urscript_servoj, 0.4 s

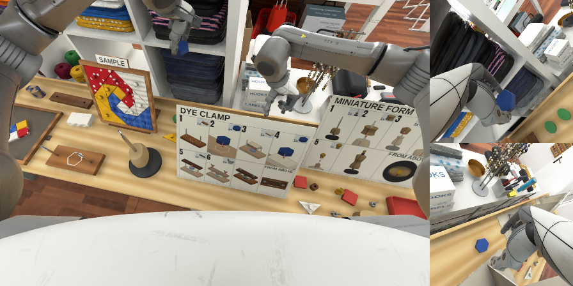R joints 63 48 -69 94 -117 107 -54, 547 -224 1012, -24 13 -96, 26 -95 -19, 37, tips 13 15 134, 17 88 135, 7 47 80, -11 44 71. L joints 68 44 -44 105 -132 94 -144, 641 102 1216, 9 24 -97, -94 34 0, 28, tips 13 -19 134, 16 -78 135, 7 -48 67, -11 -47 60. Torso joints 891. Base. Head 0 62. Camera 122 0 1570, 47 0 -89, 0 -100 0
servoj([1.0968, 0.8384, -1.2096, 1.6376, -2.0426, 1.8702, -0.9389]) # right
rq_move(164) # right
set_thumb([0.013, 0.015, 0.134]) # right
set_index([0.017, 0.088, 0.135]) # right
set_middle([0.007, 0.047, 0.080]) # right
set_ring([-0.011, 0.044, 0.071]) # right
servoj([1.1943, 0.7644, -0.7722, 1.8283, -2.3082, 1.6434, -2.5178]) # left
rq_move(186) # left
set_thumb([0.013, -0.019, 0.134]) # left
set_index([0.016, -0.078, 0.135]) # left
set_middle([0.007, -0.048, 0.067]) # left
set_ring([-0.011, -0.047, 0.060]) # left
set_torso([0.891])
set_base([0.000, 0.000, 0.0000])
set_head([-0.0012, 1.0817])

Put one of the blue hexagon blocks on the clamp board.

servoj([1.1724, 0.7061, -1.4792, 1.4688, -1.9496, 1.8554, -0.6804]) # right
rq_move(154) # right
set_thumb([0.013, 0.012, 0.134]) # right
set_index([0.016, 0.091, 0.136]) # right
set_middle([0.007, 0.047, 0.081]) # right
set_ring([-0.011, 0.044, 0.072]) # right
rq_move(223) # left
set_thumb([0.013, -0.030, 0.132]) # left
set_index([0.017, -0.067, 0.134]) # left
set_middle([0.007, -0.048, 0.068]) # left
set_ring([-0.011, -0.046, 0.060]) # left
set_base([0.000, 0.000, 0.0001])
set_head([-0.0012, 1.0798])
